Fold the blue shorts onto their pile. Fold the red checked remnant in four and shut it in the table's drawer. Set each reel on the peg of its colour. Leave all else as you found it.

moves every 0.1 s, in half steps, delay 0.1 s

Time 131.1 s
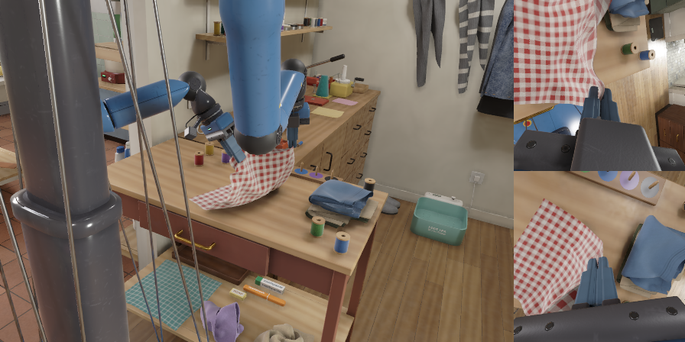C525 R531606525512597521599488501002e502567438 L493607491558581492553455428006e391572456

hold
hold
hold
hold
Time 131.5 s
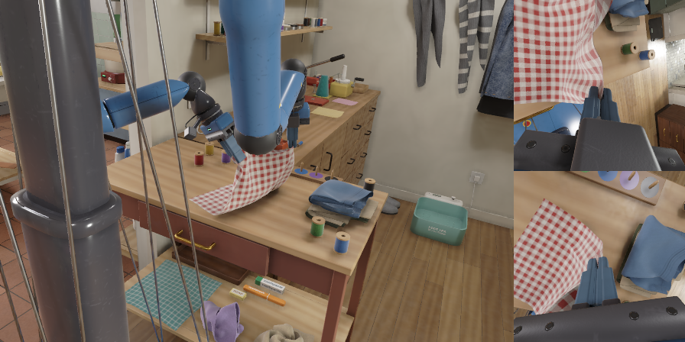C525 R531606525512597521599488501002e502567438 L493607490558581492553455428006e391572455

hold
hold
hold
hold
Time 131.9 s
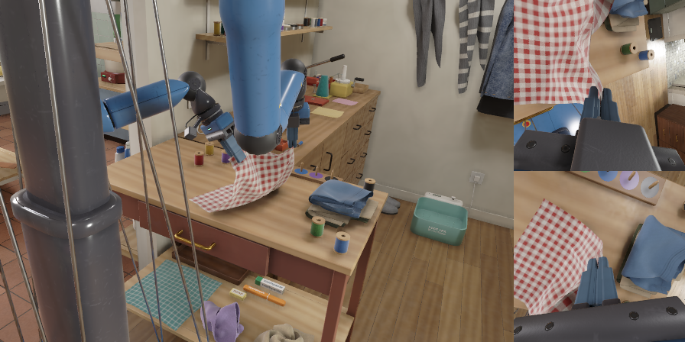C525 R531606525512597521599488501002e502567438 L493607490559580491552454428006e391572455

hold
hold
hold
hold
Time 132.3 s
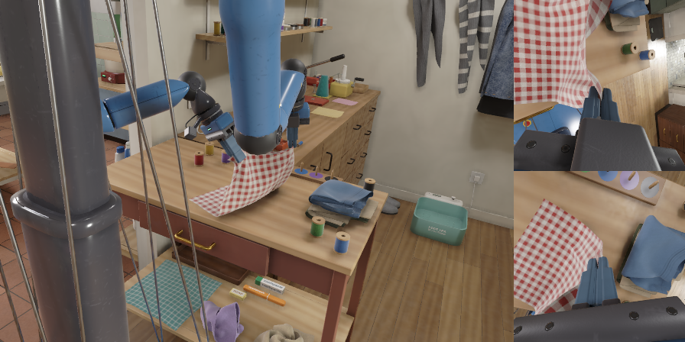C525 R531606525512597521599488501002e502567438 L493607491558581492553455428006e391572456

hold
hold
R498504499e500506500 L500506500e498506499
R498518499e500520500 L500520500e500520500
R500536500e500534500 L500534500e498534499
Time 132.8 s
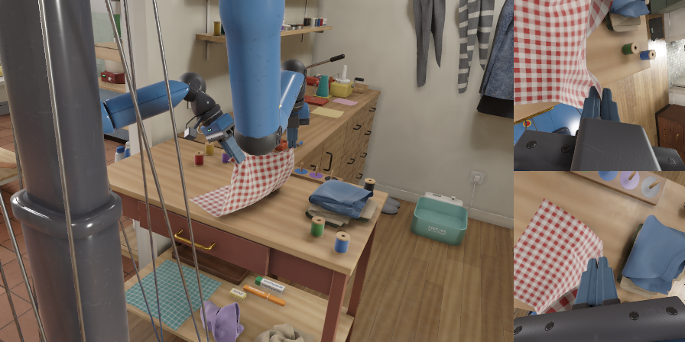C525 R531607525512597522599488501002e502568438 L493608491558581492553455428006e391572456

R502546501e500540500 L500544500e498540499
R500544500e500540500 L500544500e498540499
R500536500e500540500 L500538500e500540500
R500522500e501532503 L500522500e500532500
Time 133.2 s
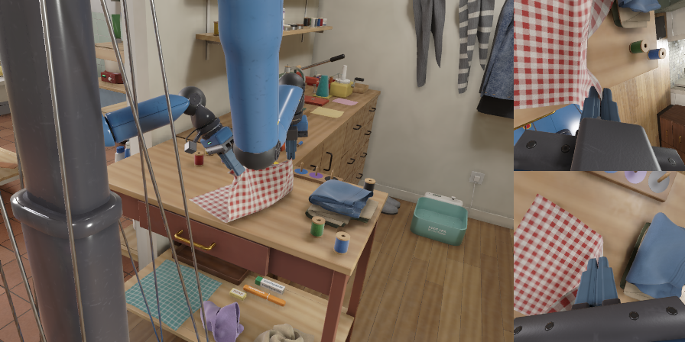C525 R531617525512597521599488501002e502576438 L493617491558581492553455428006e391580455

hold
hold
hold
hold
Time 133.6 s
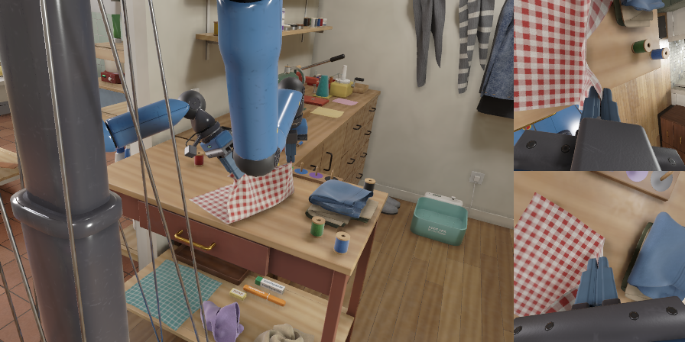C525 R531619525512597521599488501002e502580438 L493619491558581492553455428006e391584456

hold
R494502506 L491502501498500499500
R488504515499500502500 L482504504496502501500
R486504522497498501500 L474504508491502501500
R482504527497496501500 L471504511489502500500
